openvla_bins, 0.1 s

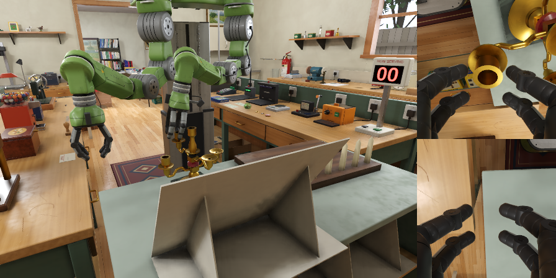R -350 43 780, 2 94 33, 89 -17 42, 29, tips 18 -23 147, 18 22 147, -18 22 147, -18 -22 147. L -126 -22 917, -20 94 26, 27 31 -91, 42, tips 18 29 146, 18 -29 147, -18 -29 147, -18 28 147. Base. Camera 1321, -2 -94 -33

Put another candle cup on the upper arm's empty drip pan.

128 128 128 128 128 128 60 128 128 128 128 128 128 128 128 128 128 128 128 131 118 124 128 128 128 86 128 128 128 128 128 128 128 128 128 128 128 128 128 128 128
